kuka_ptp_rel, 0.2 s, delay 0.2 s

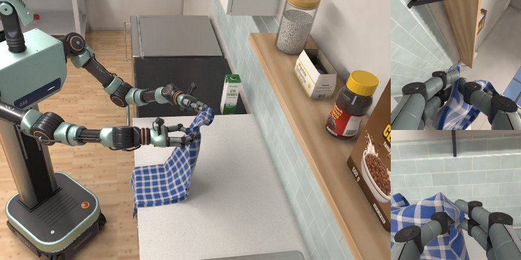R joints 73 -19 37 51 -35 38, 830 123 1266, 71 71 -1, 71 -71 0, 0, tips 0 -7 146, 12 6 148, -12 5 147. L joints 35 19 87 81 -22 73, 763 287 1241, 89 -31 34, -46 -70 55, 0, tips 0 7 146, 12 -3 148, -12 -4 146. Torso joints 700. Camera 1348 -702 2194, -38 62 -68, 80 59 9

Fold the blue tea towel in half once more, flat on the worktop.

R: PTP_REL {A1 -1.20, A2 -0.08, A3 0.09, A4 1.03, A5 0.50, A6 -1.69}
L: PTP_REL {A1 -0.83, A2 -0.45, A3 -0.90, A4 2.69, A5 1.15, A6 -3.79}
